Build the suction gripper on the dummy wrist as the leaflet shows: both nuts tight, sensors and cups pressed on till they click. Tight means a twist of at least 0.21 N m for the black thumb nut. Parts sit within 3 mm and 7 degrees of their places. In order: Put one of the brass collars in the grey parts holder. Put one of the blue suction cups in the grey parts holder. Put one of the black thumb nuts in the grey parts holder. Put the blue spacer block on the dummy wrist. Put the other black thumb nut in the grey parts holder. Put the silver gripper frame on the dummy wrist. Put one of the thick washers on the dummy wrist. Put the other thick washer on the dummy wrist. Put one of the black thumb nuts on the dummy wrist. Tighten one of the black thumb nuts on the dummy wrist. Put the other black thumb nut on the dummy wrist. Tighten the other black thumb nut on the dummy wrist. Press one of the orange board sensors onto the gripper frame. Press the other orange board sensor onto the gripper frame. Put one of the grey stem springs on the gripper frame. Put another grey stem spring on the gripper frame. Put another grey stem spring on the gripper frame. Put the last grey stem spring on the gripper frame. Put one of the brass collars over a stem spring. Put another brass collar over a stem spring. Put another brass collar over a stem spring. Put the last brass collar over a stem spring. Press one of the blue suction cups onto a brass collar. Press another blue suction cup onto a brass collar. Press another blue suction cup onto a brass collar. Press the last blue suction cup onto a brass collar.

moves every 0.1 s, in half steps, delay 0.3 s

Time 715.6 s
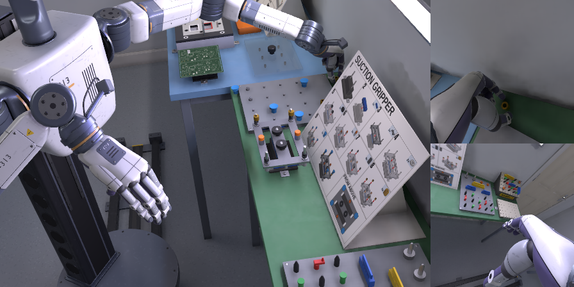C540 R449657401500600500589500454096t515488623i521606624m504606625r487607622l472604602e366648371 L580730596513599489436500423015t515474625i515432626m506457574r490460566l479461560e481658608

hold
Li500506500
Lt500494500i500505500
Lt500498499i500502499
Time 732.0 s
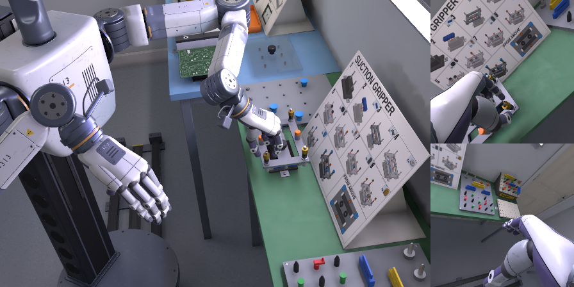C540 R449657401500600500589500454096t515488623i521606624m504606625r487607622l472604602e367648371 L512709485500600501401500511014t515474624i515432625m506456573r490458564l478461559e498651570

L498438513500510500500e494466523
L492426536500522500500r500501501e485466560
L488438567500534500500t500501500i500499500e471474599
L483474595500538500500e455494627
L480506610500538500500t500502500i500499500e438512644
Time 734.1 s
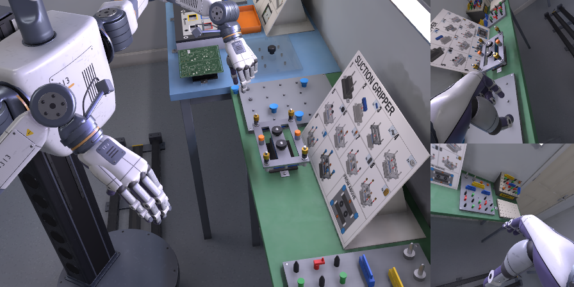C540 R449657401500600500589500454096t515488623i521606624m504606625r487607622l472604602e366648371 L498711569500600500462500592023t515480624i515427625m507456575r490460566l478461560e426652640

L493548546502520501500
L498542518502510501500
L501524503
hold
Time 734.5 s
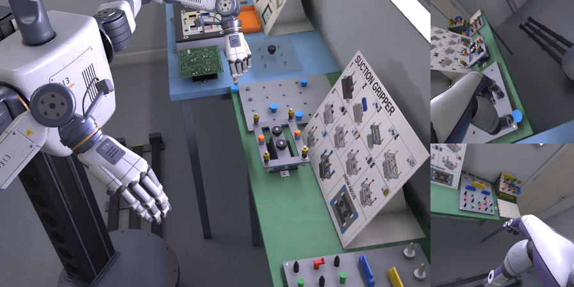C540 R449657401500600500589500454096t515488623i521606624m504606625r487607622l472604602e366648371 L495717589500600499486501599023t515480624i515427625m507456575r490460566l478461560e420655641

hold
hold
L503514499
L506528499
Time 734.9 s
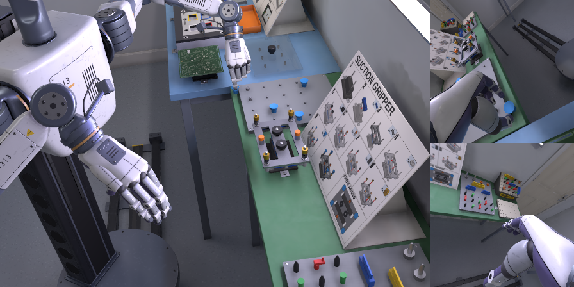C540 R449657401500600500589500454096t515488623i521606624m504606625r487607622l472604602e367648371 L494722591500600500491500600023t515480624i515427625m507456575r490460566l478461560e421655641

L504532501
L503526502
L502514501
hold
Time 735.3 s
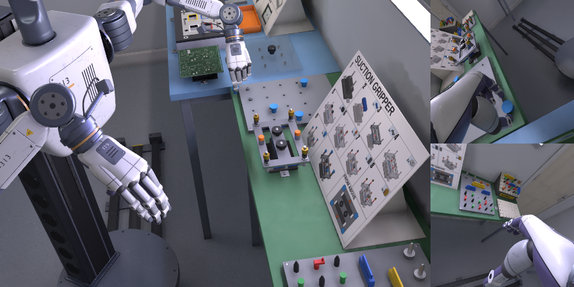C540 R449657401500600500589500454096t515488623i521606624m504606625r487607622l472604602e367648371 L495726591500600500491500600023t515480624i515427625m507456575r490460566l478461560e423655640

hold
L498500499500502500500t500495500i500506500
Lt500489500i500512500
L500500500t500489500i500512500
Lt500499500i500502499
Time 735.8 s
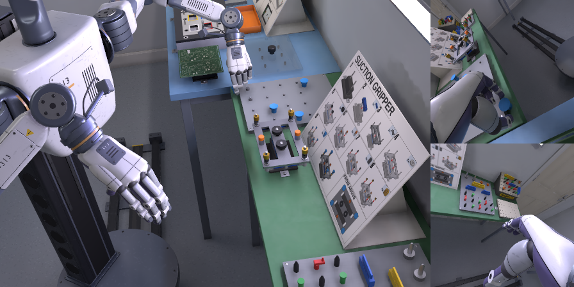C540 R449657401500600500589500454096t515488623i521606624m504606625r487607622l472604602e367648371 L495728591500600500491500600023t515479624i515427625m507456575r490460566l478461560e424655640

Lt501495499i501506498m500500498r500500499l501500499
Lt501490497i502510497m500500497r500500497l501500497
Lt501488497i502512497m500500497
Lm500500497r500500497l501500497
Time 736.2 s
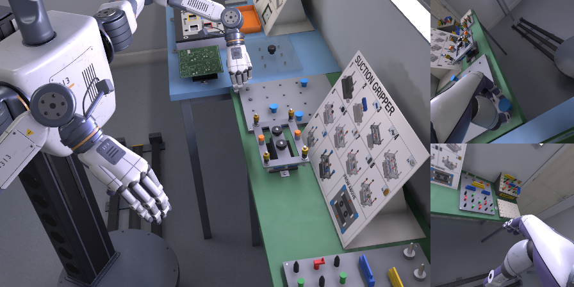C540 R449657401500600500589500454096t515488623i521606624m504606625r487607622l472604602e367648371 L495728591500600500491500600010t515472624i515437625m507456575r490460566l478461560e424655640

Lm500500497r500500497l501500497
L500496500t501489497m500500497
L500492500m500500497r500500497l500500498
L500484500m500500497r500500497l500500498
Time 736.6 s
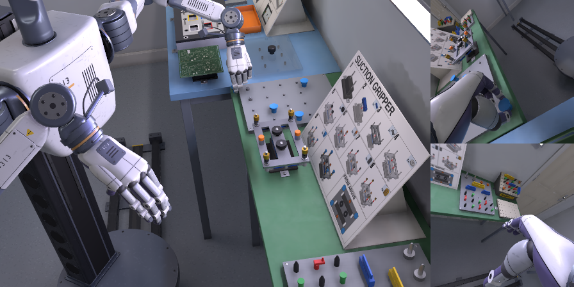C540 R449657401500600500589500454096t515488623i521606624m504606625r487607622l472604602e367648371 L495728591500600500491500600007t515470624i516439625m507456571r490460562l479461556e424655640

L500478500
L500482500m500500497r499499498l500499498
hold
Lm500500497
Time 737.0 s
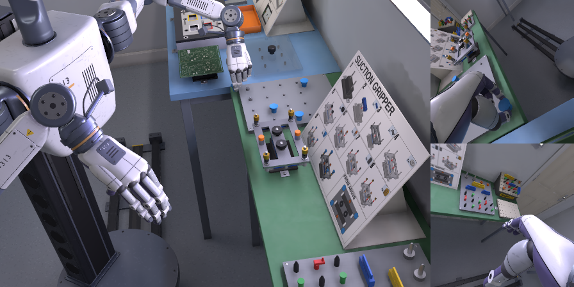C540 R449657401500600500589500454096t515488623i521606624m504606625r487607622l472604602e367648371 L495726591500600500491500600007t515470624i516439625m507456567r491460559l479461553e424655640

Lm500499498r500499499l500499499
hold
L502494489500496500500
L505482472500492500500r500498499l500499499
L512472447499486502500
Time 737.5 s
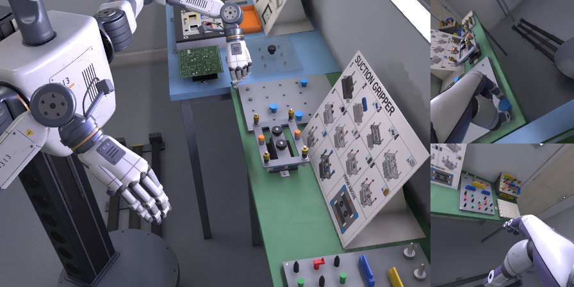C540 R449657401500600500589500454096t515488623i521606624m504606625r487607622l472604602e367648371 L495725591500600500491500600007t515470624i516439625m507456563r490459557l479460552e423655640

L517468425499482502500e524500497
L522466408497476501500
L523464399497474501500
L521464398496474502500
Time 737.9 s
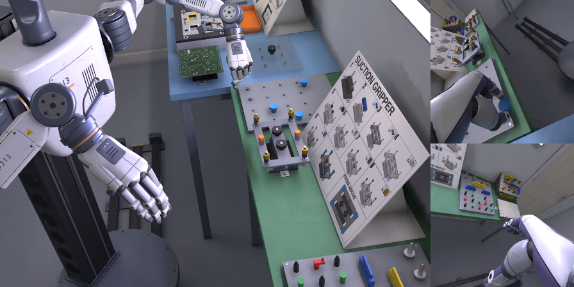C540 R449657401500600500589500454096t515488623i521606624m504606625r487607622l472604602e367648371 L496722586499600500486500599008t515470624i516439625m507455563r490457556l478458551e424654640

L521464398496474502500
L522466401496474502500
L521464398496474502500
L523464399497474501500
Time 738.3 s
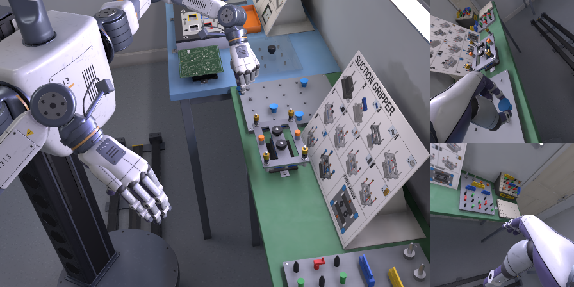C540 R449657401500600500589500454096t515488623i521606624m504606625r487607622l472604602e367648371 L500715567498600498470501595008t515470624i516439625m507455563r490457556l478458550e432653639

L522464397497472501500
L521466403496474502500
L519470411496476502500
L516480431497482501500
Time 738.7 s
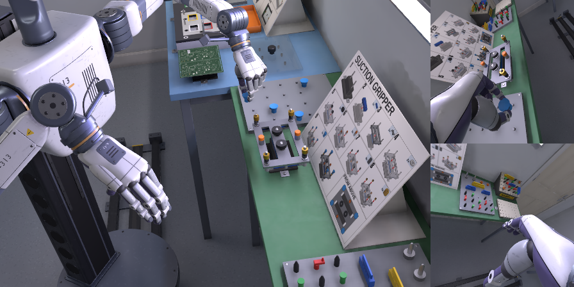C540 R449657401500600500589500454096t515488623i521606624m504606625r487607622l472604602e367648371 L505708546497600496454502589008t515470624i516439625m507455563r490457556l478458550e446651635

L509498455498488499500
L504508476498492499500
hold
hold
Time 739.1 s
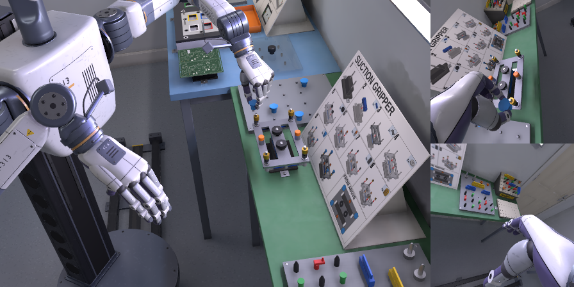C540 R449657401500600500589500454096t515488623i521606624m504606625r487607622l472604602e367648371 L508702529497600494441503580008t515470624i516439625m507455563r490457556l478458550e461650627

hold
hold
L502502501
L503508502
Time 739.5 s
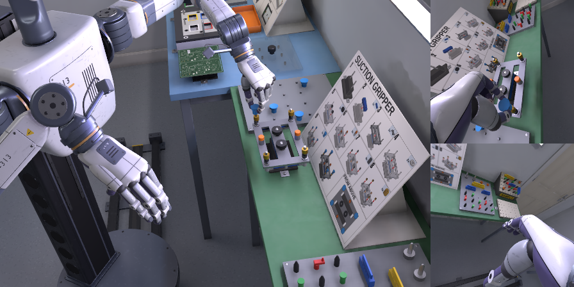C540 R449657401500600500589500454096t515488623i521606624m504606625r487607622l472604602e367648371 L509703526498600493438504578008t515470624i516439625m507455563r490457556l478458550e464650625

L501514503t501492498i501508498
Lt500497499i500503499
L500504500t500501500i500499500
Lt500503500i500497500
Lt500505500i500495500
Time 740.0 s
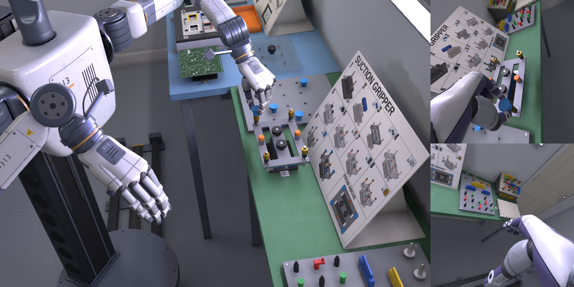C540 R449657401500600500589500454096t515488623i521606624m504606625r487607622l472604602e367648371 L509705526498600493438504578008t515470624i516439625m507455563r490457556l478458550e464650625

Lt500511500i500489500m500502503r500502504l500502504
Lt500508500m500502507r500501504l500501503
Lm499501509r500502507l501502506
Li499498500l501501503
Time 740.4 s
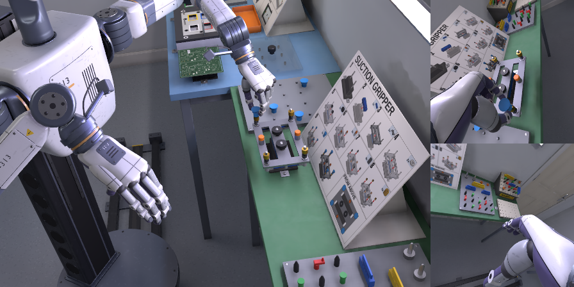C540 R449657401500600500589500454096t515488623i521606624m504606625r487607622l472604602e367648371 L509705526498600493438504578014t515474624i516434625m507455563r490457556l478458551e464650625

Lt500500501m500499504r500500504l500500502
L500498500m500500502r500500502l500500502
L497482501508500498500m500500502r500500502
L497468501515500496500t500494500i500505500r500500502l501501503
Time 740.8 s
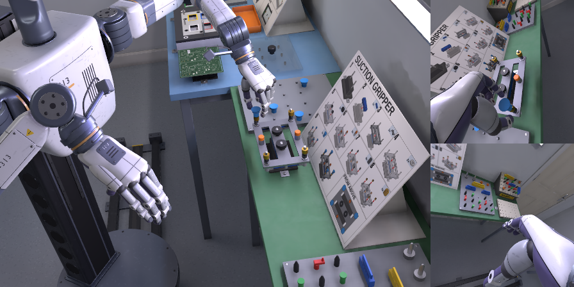C540 R449657401500600500589500454096t515488623i521606624m504606625r487607622l472604602e367648371 L509705526498600493438504578024t515481624i515426625m506457572r490460563l479461556e464650625

L498472499t500487500i500511501
L500488500506500499500i500511501r500500501
Lt500488500i501512500
Lt501496499i501505499
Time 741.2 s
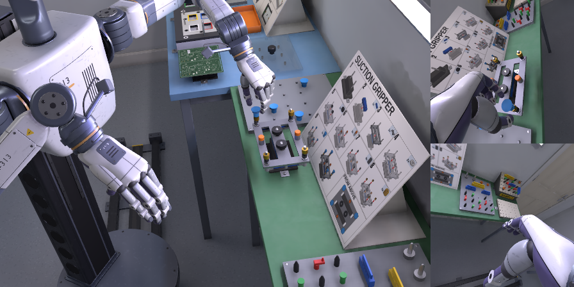C540 R449657401500600500589500454096t515488623i521606624m504606625r487607622l472604602e367648371 L509701526500600499438501578020t515478625i515428625m506457574r490459566l479461559e465650624

Lt501492497i502509497m500500498r500500498l500499498
Lt500499499i500503499m500499500r499500500l500499500
Lt500495499i500506499m500500499r500500499l500500499
Lt500493498i501508498m500500497r500500497l500500498
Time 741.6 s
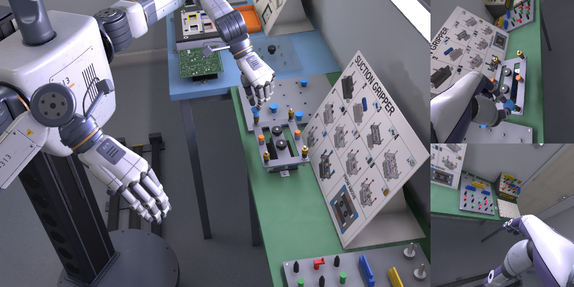C540 R449657401500600500589500454096t515488623i521606624m504606625r487607622l472604602e367648371 L509700526499600500438500578001t515465624i516441625m506457574r490460566l479461560e466650623

Lt501490497i502509497r500500497
Lt500503501i500497501m500500502r500500501l500500501
Lt500499500i500501500m500500502r500500502l500500501
Lt500503501i499497501m500500503r500500503l500500502
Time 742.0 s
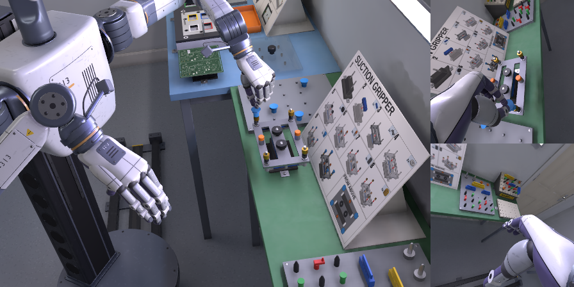C540 R449657401500600500589500454096t515488623i521606624m504606625r487607622l472604602e367648371 L509700526499600500438500578000t516460622i517448624m506456572r490460564l479461557e466650623

Lt500497499i500503499m500500499r500500499l501500500
Lt499504501i499496501m500500501r500500501l501500501
Lt500499500i500501500m500500499r499500500
Lt501495499i501504499m500500497r500500498l500500498
Lt501493498i501507498r500500497
L498502499t499503501i499496501m500500502r500500501l500500501
L499508497m500500502r500500502l500500502
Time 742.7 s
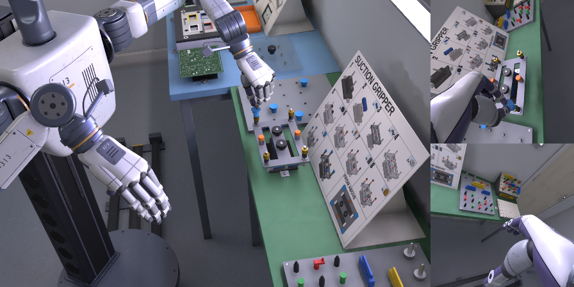C540 R449657401500600500589500454096t515488623i521606624m504606625r487607622l472604602e367648371 L509700526499600500438500578000t515461623i516446625m506456573r490460566l479461559e466650623

L499512497499502497500m500500502
L501514498t500502501m500500501r500500501
L499518502
L499522502
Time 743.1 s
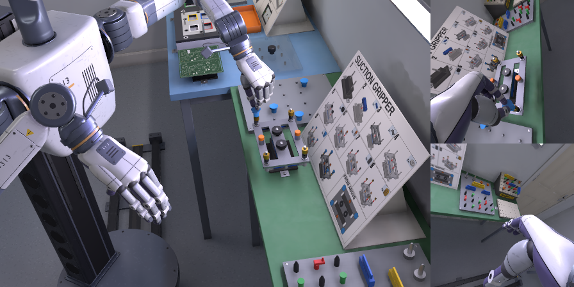C540 R449657401500600500589500454096t515488623i521606624m504606625r487607622l472604602e367648371 L509701526500600500438500578000t515462624i516444625m506456573r490460565l478461559e466650623

L499524502i499497501
Li499496501
L501524503502500504500i499496502
hold
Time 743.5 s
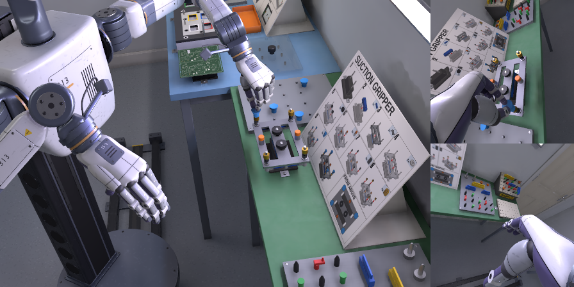C540 R449657401500600500589500454096t515488623i521606624m504606625r487607622l472604602e366648371 L509701526502600499438502579000t515463624i516445625m506456574r490460566l478461559e466650623

Lt501501501i499495502
L499524502t501501500
L499514502i499493502
L501502503i499492502
L503486509503496502500
L509472518502490501500i499492501
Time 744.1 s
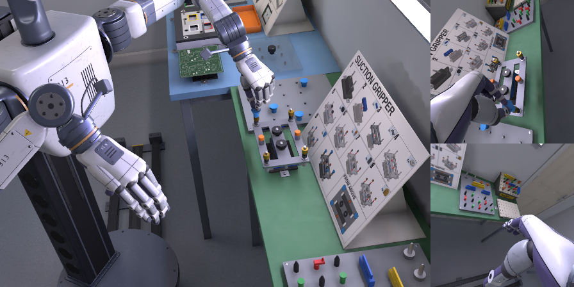C540 R449657401500600500589500454096t515488623i521606624m504606625r487607622l472604602e366648371 L509701526502600499438502579000t515463625i516446625m506456574r490460566l478461559e466650623

L515472535500480500500i500500499
L522482549500472500500t499499500i500504499
L528488558500468500500
L528492555500470500500
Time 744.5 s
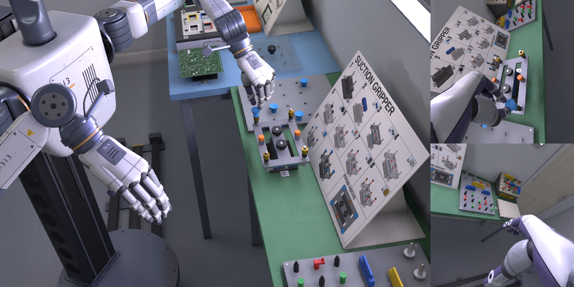C540 R450657401500600500589500454096t515488623i521606624m504606625r487607622l472604602e367648371 L510699527500600500436500577002t516464624i515439627m506456574r490460566l478461559e465650624

L517494536500480500500
hold
hold
hold
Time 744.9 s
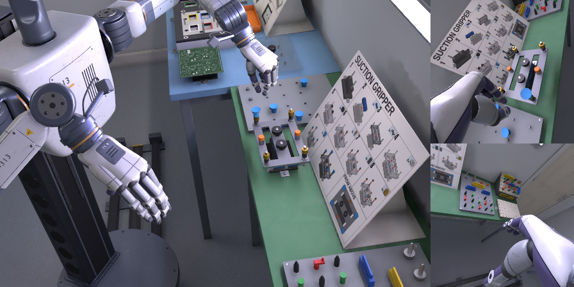C540 R449657401500600500589500454096t515488623i521606624m504606625r487607622l472604602e367648371 L515696538500600500422500563000t515463624i516442626m506456574r490460566l478461559e459650628

hold
Lt500502500i500498500m500500501
Lt500512502i499486502m499502509
Lt500526503i501477503m498490532
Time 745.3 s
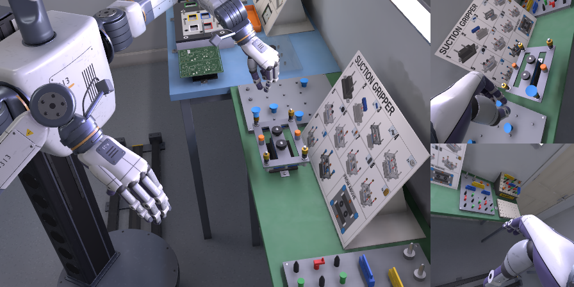C540 R449657401500600500589500454096t515488623i521606624m504606625r487607622l472604602e367648371 L515695539500600500420500560000t515463624i516442626m506456574r490460566l478461559e458650629

Lt500539500i504462500m498461547
Lt501534497i505472498m500440538
Lt501523496i506481497m502448517
Lt500512497i505488497
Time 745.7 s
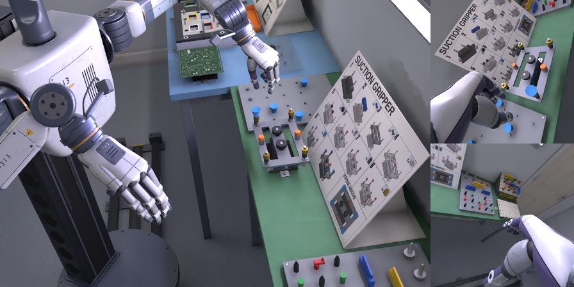C540 R449657401500600500589500454096t515488623i521606624m504606625r487607622l472604602e367648371 L515695539500600500420500560027t515481627i516424629m505454597r490460566l478461559e458650629

Lm501490500
Lm500497500
hold
L502506504500496500500t500496501i500502501
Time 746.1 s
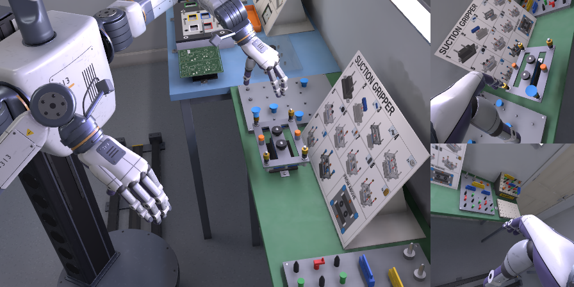C540 R449657401500600500589500454096t515488623i521606624m504606625r487607622l472604602e367648371 L515695539500600500420500560096t515511623i523396625m506395625r490460566l478461559e458650629

L510522517500486500500t500491502i500503501m500503500r500500499
L516542533500474500500t500490501i500505501m500506500r500500501
L521558544500466500500t500487500i500513500m500512500r500500501
L522562549500462500500t500489500i500512500m500512500r500500501
L524564550500460500500t500489500i500510500m500512500
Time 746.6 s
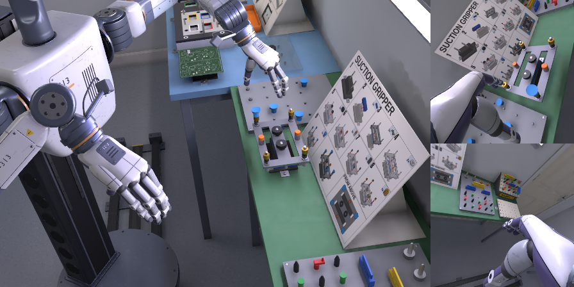C540 R449657401500600500589500454096t515488623i521606624m504606625r487607622l472604602e367648371 L516697540500600500418500557096t515508624i524396625m506394625r490460566l478461559e458650629

L523564547500462500500t500486500i500512500m500512500r500500499
L517560538501468498500t500487500i500512500m500512500
L512550528501474498500t500495500i500511500m500512500
L505528513t500498500i500505500m500510500
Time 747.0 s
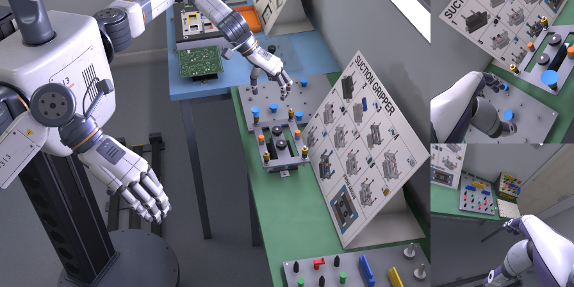C540 R449657401500600500589500454096t515488623i521606624m504606625r487607622l472604602e367648371 L520709550500600500406500535069t515493625i523410625m506408625r490460567l478461559e456651630

Lt500498500i500505500m500505500
Lm500503500
Lt500499500i500502500
Li500501500
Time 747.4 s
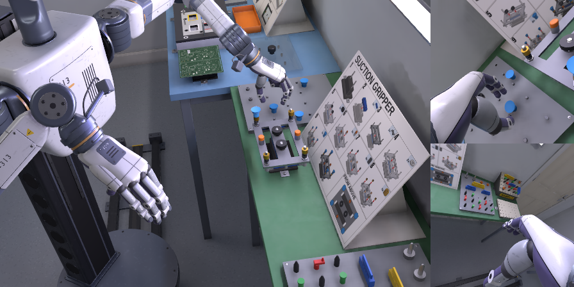C540 R449657401500600500589500454096t515488623i521606624m504606625r487607622l472604602e367648371 L523719556500600500401500517045t515483625i523423626m506423625r490460566l478461559e456651630

L503508499t500497500i500502500m500502500
L503524499t500499500i500501500m500501500
L502534501502498501500
L500530500m500499500
